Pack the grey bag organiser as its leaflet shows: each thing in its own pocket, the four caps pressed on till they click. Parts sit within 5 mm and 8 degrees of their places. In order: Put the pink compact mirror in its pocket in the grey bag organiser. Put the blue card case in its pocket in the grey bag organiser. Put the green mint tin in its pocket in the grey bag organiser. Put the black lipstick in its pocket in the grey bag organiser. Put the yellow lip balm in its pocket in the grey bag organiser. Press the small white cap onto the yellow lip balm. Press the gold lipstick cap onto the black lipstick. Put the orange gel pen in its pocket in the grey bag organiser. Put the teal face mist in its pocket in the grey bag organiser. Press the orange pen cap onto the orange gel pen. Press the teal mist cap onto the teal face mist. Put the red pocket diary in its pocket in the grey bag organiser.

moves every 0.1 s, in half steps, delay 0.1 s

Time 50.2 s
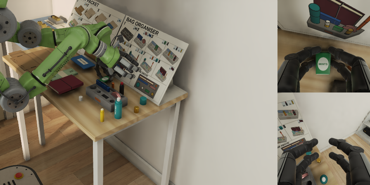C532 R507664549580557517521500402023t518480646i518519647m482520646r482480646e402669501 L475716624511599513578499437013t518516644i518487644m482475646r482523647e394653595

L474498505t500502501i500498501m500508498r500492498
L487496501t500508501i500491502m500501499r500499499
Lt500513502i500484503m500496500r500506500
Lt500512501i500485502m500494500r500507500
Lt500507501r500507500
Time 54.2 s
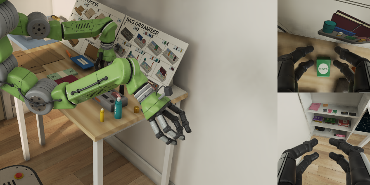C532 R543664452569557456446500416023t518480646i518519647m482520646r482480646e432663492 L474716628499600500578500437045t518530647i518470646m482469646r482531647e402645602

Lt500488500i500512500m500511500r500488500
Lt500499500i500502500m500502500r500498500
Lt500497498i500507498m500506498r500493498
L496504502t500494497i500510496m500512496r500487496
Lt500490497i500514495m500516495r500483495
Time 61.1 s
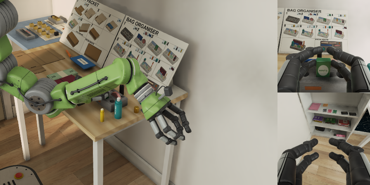C532 R543664452569557456446500416023t518480646i518519647m482520646r482480646e431662493 L476697570575500567567499425006t518513643i518491642m482476646r482523646e366673566

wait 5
L496510500
L496522500
L498528501
L498524501i500499500
L498516501t500504501i500495501m500510497r500490497
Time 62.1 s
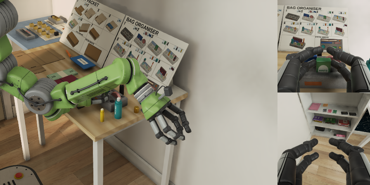C532 R543664452569557456446500416023t518480646i518519647m482520646r482480646e431662493 L476701570575500567567499425006t518513643i518491642m482476646r482523646e367674566

L498508501t500512503i500486504m500501500r500500499
Lt500516503i500481504m500494501r500506501
Lt500513502i500484503m500493501r500507501
Lm500493501r500507501
Lm500497500r500503500
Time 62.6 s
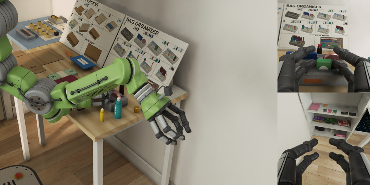C532 R543664452569557456446500416023t518480646i518519647m482520646r482480646e431662493 L476703570575500567567499425041t518529646i518472646m482471647r482529647e368674565

hold
L497492499i500499500r500499500
L497474499
L495462504496496502500
L493468514486490502500
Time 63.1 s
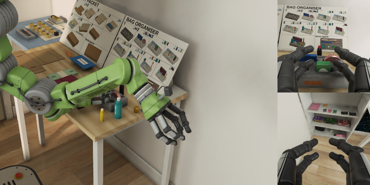C532 R543664452569557456446500416023t518480646i518519647m482520646r482480646e431662493 L476700570575500567567499425044t518530646i518470646m482469647r482531647e367674566

R493496509t500498500i500503499m500502500r500498500 L488480527477484501500
R486494532501498502500 L482486540472480501500
R476496560501496502500i500502500 L474490552468478503500
R464500585501494502500 L469492561467476503500
R459506598501494502500 L466492569467476503500
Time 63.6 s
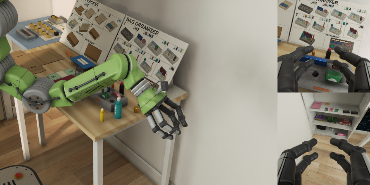C532 R540664460569558457447500415027t518478646i518522646m482521646r482478646e429663495 L471696579563518575577485439045t518530646i518470646m482469647r482530647e365672568

R458510605501494502500 L466492573468476503500
R458512605501494502500 L463494577468478503500
R460514604502492504500 L460496580468478503500
R460516604502492504500 L457498583468476503500
R458516605501492502500 L458498585467476503500
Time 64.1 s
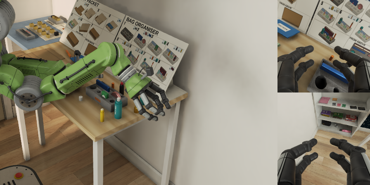C532 R529667487570560462453500412027t518478646i518522647m482522646r482478646e418666501 L462696599547543577588472462045t518530646i518470646m482469647r482530647e360671575

R458516605503490501500 L457500588467476503500
R460516604503488501500 L455500589468476503500
R460516604501488502500 L455500589468476503500
R458518605501488502500 L455500589468478503500
R460518604501486502500 L455502589468478503500
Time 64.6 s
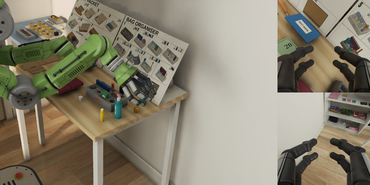C532 R519672515573561469461500408027t518478646i518522647m482522646r482478646e411668504 L451697622530566569594467490045t518530646i518470646m482469647r482530647e356669580

R459520602501484502500 L456500591468476503500
R459520602501484502500 L455502589467476503500
R461522602501482502500 L455502587467478503500
R462520603501482502500 L455504587468478503500
R461522602503480501500 L456504584468476503500
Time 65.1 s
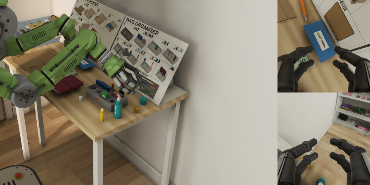C532 R509677542576562479474499403027t518478646i518522647m482522646r482478646e408668507 L439698645516585551594471518045t518530646i518470646m482469647r482530647e359667586

R461520602503478501500 L457506582469476504500
R461522602501476502500 L460504580469478504500
R461524602500476500500 L461506576468478503500
R463524601500474500500 L461506571468478503500
R464526598501470502500 L464506563467478503500
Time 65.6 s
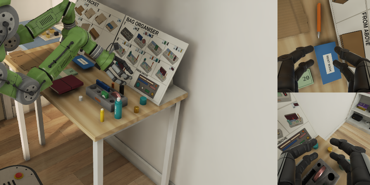C532 R499684570578562494493499400027t518478646i518522647m482522646r482478646e408669512 L428701666505596526588483544045t518530646i518470646m482469647r482530647e367661599

R466528597503466501500 L470506556467478503500
R471530584503466501500 L474506546471478504500
R482526560502472499500 L481506532479482502500
R492518532502480499500 L489504515485488500500
R496508511 L495500504
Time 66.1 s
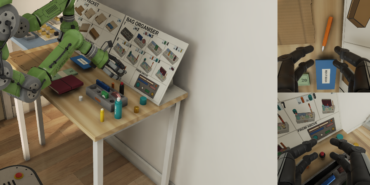C532 R492691591577562514519499402027t518478646i518522647m482522646r482478646e408670516 L421703677500600501579499561045t518530646i518470646m482469647r482530647e373653616

R500500500501496502500
hold
hold
hold
hold
R500500496
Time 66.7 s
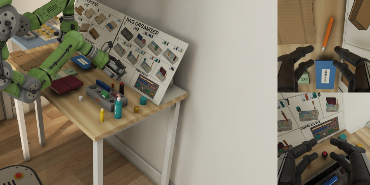C532 R492692592576563517522499402027t518478646i518522647m482522646r482478646e408671516 L421703678501600499578500562045t518530646i518470646m482469647r482530647e373652618

L498500496
hold
hold
hold
R506516499502498499500 L499498498500454500500
R513534499502496499500 L499498498501408502500
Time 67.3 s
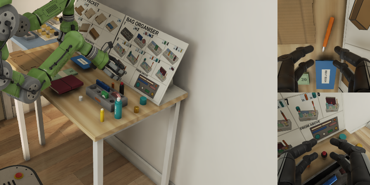C532 R492692592576563517522499402027t518478646i518522647m482522646r482478646e408671516 L421704678501600499578500562045t518530646i518470646m482469647r482530647e373652618

R514544498 L499496498501386502500
R513542499 L501496497500386500500
R509534501 L499498498500386500500
R506522499t500502500i500497500m500498500r500502500 L499498498498384501500
R504512498t500505500i500495500m500496500r500505500 L499498498498384501500
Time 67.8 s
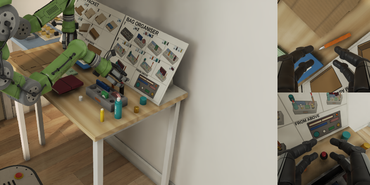C532 R496702592576563518523500403027t518478646i518522647m482522646r482478646e408673515 L421703677500600500496500600045t518530646i518470646m482469647r482530647e373656619

R502506499i500495500 L500498500500386500500
Rt500505500i500495500m500496500r500505500 L499500498500386500500
R499500498t500505500i500495500m500496500r500505500 L499498498500384500500
Rt500505500i500495500m500496500r500505500 L499498498498386501500
Rt500505500i500495500m500496500r500505500 L499498498499386503500
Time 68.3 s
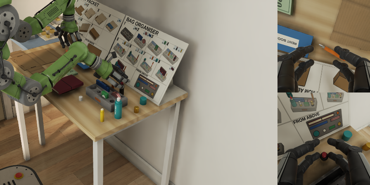C532 R496703593576562518524500403014t518485646i518515647m482517646r482484646e409673516 L421704678501600499412501547045t518530646i518470646m482469647r482530647e374660619

Rt500501499i500498499m500498499r500502499 L499496498501384502500
Rt500503498i500494497m500493497r500507497 L499498498500392500500
Rt500505497i500490495m500488495r500512495 L498498496500432500500
Rt500506497i500490495m500487495r500513494 L499498498500474500500
Ri500494497
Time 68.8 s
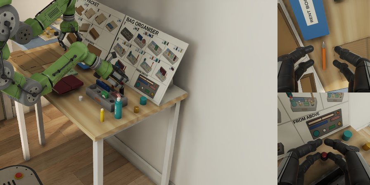C532 R496703593576562518524500403000t518491645i518507644m482515646r482486646e409673516 L421704678500600499409500459045t518530646i518470646m482469647r482530647e375662620

Rt500503499r500512495
R499490498
R499478498
R499460498
R499448498
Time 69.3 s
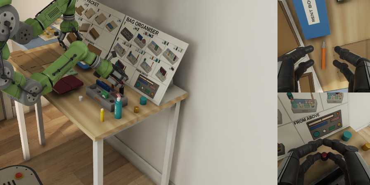C532 R496702593576562518524500403000t518492644i518505643m482515646r482487646e409673516 L421703678500600499410500457045t518530646i518470646m482469647r482530647e375662620

R499462498
R499484498
hold
hold
hold
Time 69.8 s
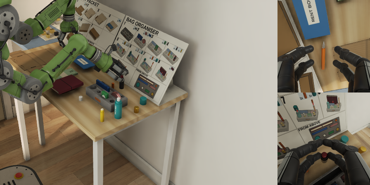C532 R496695593576562518524500403000t518492644i518505643m482515646r482487646e409671516 L421703678500600499410500457045t518530646i518470646m482469647r482530647e375662620

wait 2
R499474492500504500500
R494448481500508500500
R486432458500512500500
R479436431500518500500
R473454411500522500500
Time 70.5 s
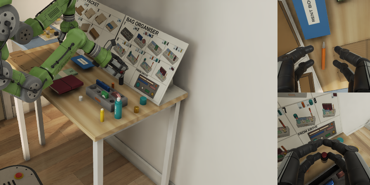C532 R495686589577562515519500402000t518492644i518505643m482515646r482487646e409670516 L422704678500600499410500457045t518530646i518470646m482469647r482530647e375662620

R471480401500522500500
R472516405500522500500
R477544416498522501500
R485558444498518501500 L499498498
R492554471
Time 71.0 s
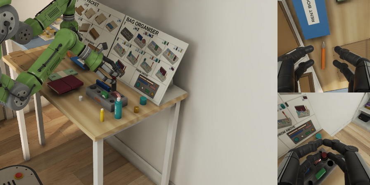C532 R488684566578563501501501400000t518492644i518505643m482515646r482487646e401671503 L421703677500600499410500457045t518530646i518470646m482469647r482530647e375662620

R497534488500504500500
hold
R499500498500502500500
hold
hold
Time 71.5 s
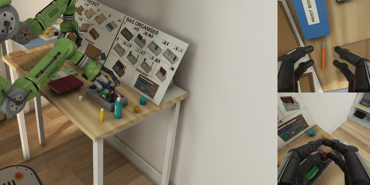C532 R487692562578563497496500400000t518492644i518505643m482515646r482487646e399672500 L421703678500600499410500457045t518530646i518470646m482469647r482530647e375662620

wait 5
R497500499
R497504499497500499500
R499508498
R499512498500500500500
R499514498
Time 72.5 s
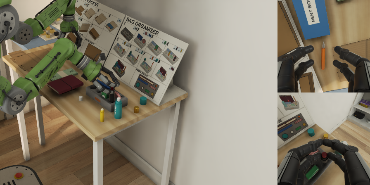C532 R487693562578562496496499400000t518492644i518505643m482515646r482487646e399672500 L421703678500600499410500457045t518530646i518470646m482469647r482530647e375662620

R499516498
hold
hold
hold
hold
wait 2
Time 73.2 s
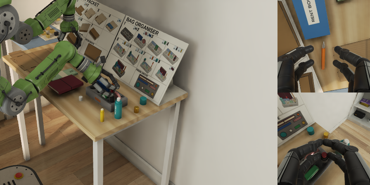C532 R487696562578562496496500400000t518492644i518505643m482515646r482487646e399673500 L421703678500600499410500457045t518530646i518470646m482469647r482530647e375662620

R498510496t500505498i500493497m500485494r500514494
R498520496r500515494
R499522498
R499518498
R499512498t500500499i500498499m500490496r500509496
R499506498t500492501i500508502m500499499r500500499
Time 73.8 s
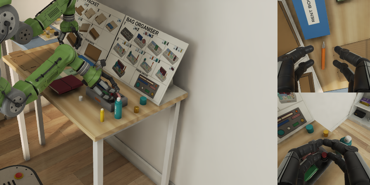C532 R487700562578562496496500400000t518493644i518505643m482515646r482487646e399674499 L421703678500600499410500457045t518530646i518470646m482469647r482530647e375662620

Rt500487502i500515503m500506500r500493500
Ri500515503m500507501r500492501
Rm500506501r500493501
Rm500503501r500497501
R497496499
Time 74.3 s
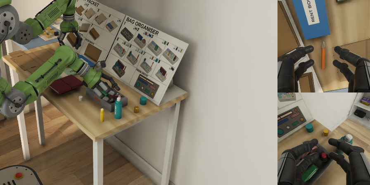C532 R487701562578562496496500400023t518480646i518519646m482521646r482479646e398674499 L421703678500600499410500457045t518530646i518470646m482469647r482530647e375662620

R497480499m500499500
R498462494m500499500
R489454479
R477458462
R466464445501500502500
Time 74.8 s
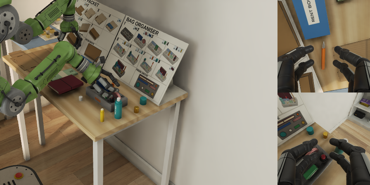C532 R486695561578562497496500400025t518479646i518521646m482521647r482479647e398673498 L421703678500600499410500457045t518530646i518470646m482469647r482530647e375662620

R459474430
R457484425
R460496426501502502500
R473510442
R487520460
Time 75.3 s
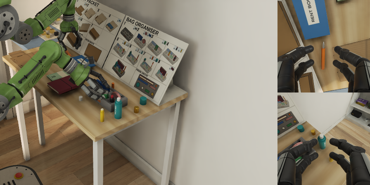C532 R476689544577564498496501400025t518479646i518521646m482521647r482479647e388669483 L421703677500600499410500457045t518530646i518470646m482469647r482530647e375662620

R496516480
hold
R499500498498500501500
hold
hold
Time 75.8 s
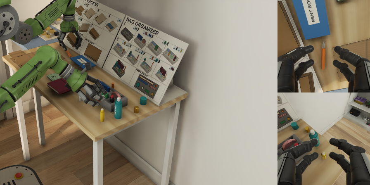C532 R475692539577564497496500400025t518479646i518521646m482521647r482479647e385668478 L421703678500600499410500457045t518530646i518470646m482469647r482530647e375662620

R504518500
R512536502
R515544500
R513540499
R508530499
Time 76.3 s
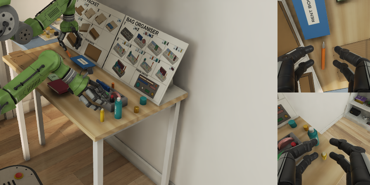C532 R477698539577564496496500400025t518479646i518521646m482521647r482479647e384670480 L421703677500600499410500457045t518530646i518470646m482469647r482530647e375662620

R506520498t500502501i500498501m500497500r500503500
R503512497t500504501i500496501m500495500r500506500
R502508499t500505500i500495500m500495500
Rt500506500i500494500m500495500r500506500
Rt500506500i500494500m500495500r500506500
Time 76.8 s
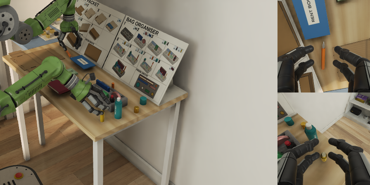C532 R479703539577564497496500400018t518483647i518518647m482517647r482483647e384671480 L421703677500600499410500457045t518530646i518470646m482469647r482530647e375662620

Rt500505500i500494500m500494500r500506500
Rt500506500i500494500m500494500r500506500
Rt500506499i500494499m500499499r500501499
Rt500506500i500494500
Rt500502499i500496498m500493497r500507497
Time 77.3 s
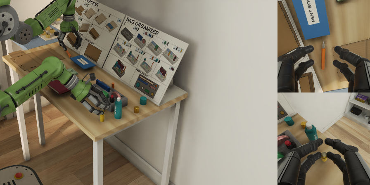C532 R479703539577564497496500400001t518492647i518509647m482513648r482487648e384671480 L421703677500600499410500457045t518530646i518470646m482469647r482530647e375662620

Rt500504498i500492496m500487496r500513496
Rt500507495i500488493m500483493r500517493
R499496498t500507496m500483493r500517493
R499490498
R499478498
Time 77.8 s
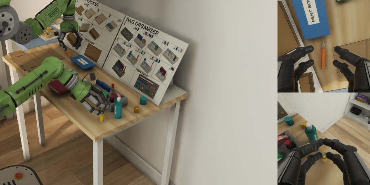C532 R479703539577564497496500400000t518494646i518506645m482512647r482488647e384671480 L421703678500600499410500457045t518530646i518470646m482469647r482530647e375662620

R499460498
R499450498
R497464499
hold
hold
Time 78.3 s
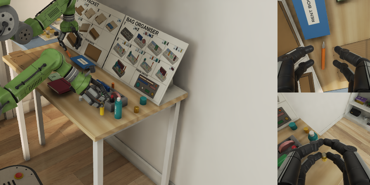C532 R479695539577564497496500400000t518494646i518506645m482512647r482488647e385670481 L421703678500600499410500457045t518530646i518470646m482469647r482530647e375662620

hold
R498476505502498499500
R496452517502496499500
R491438541500490500500
R487440566501486502500
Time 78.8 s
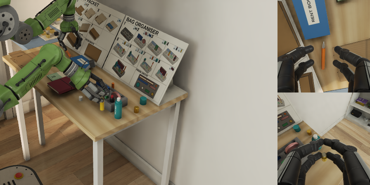C532 R478688542577564499498501400000t518494646i518506645m482512647r482489647e386669482 L421703677500600499410500457045t518530646i518470646m482469647r482530647e375662620

R484454585500486500500
R483470592500486500500
R481488597500484500500
R480504596501484502500
R481526588500484500500
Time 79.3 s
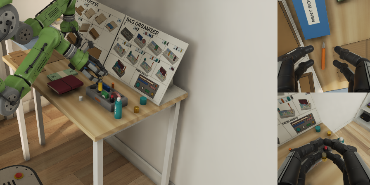C532 R474680565576564508511500401000t518494646i518506645m482512647r482489647e396669494 L421703678500600499410500457045t518530646i518470646m482469647r482530647e375662620

R484546579502484499500
R489554550503488501500
R495550524503492501500
R498530505
hold
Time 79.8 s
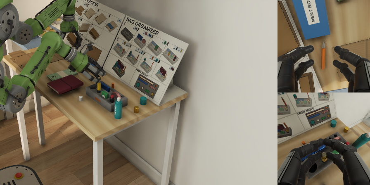C532 R471691580575564516520500402000t518494646i518506645m482512647r482489647e399671501 L421703678500600499410500457045t518530646i518470646m482469647r482530647e375662620

R498500496
hold
hold
hold
R499502498
R498506496
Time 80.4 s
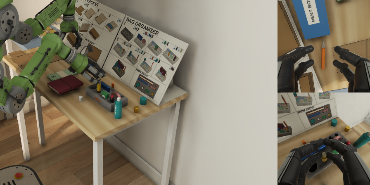C532 R471692580575564516521500402000t518494646i518506645m482512647r482489647e399672500 L421703678500600499410500457045t518530646i518470646m482469647r482530647e375662620

R498510496
R499512498
R499514498
R499514498
hold
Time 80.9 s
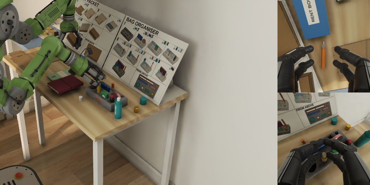C532 R471695580575564516521500402000t518494646i518506645m482512647r482489647e398672499 L421703678500600499410500457045t518530646i518470646m482469647r482530647e375662620

hold
R499498498
hold
R499502498t500508496i500488494m500482492r500518492
R499512498t500509496i500487494m500481492r500519492
R499522498
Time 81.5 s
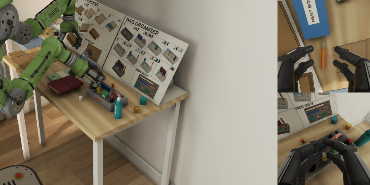C532 R471696580575564516521501402000t518494645i518506645m482512647r482489647e398673499 L421703678500600499410500457045t518530646i518470646m482469647r482530647e375662620

R499526498i500486493r500519491
R499526498t500508496i500487494
R499518498t500503497i500493496m500487494r500513494
R499508498t500493500i500505500m500498498r500501498
R499502498t500487501i500513501m500506499r500493499
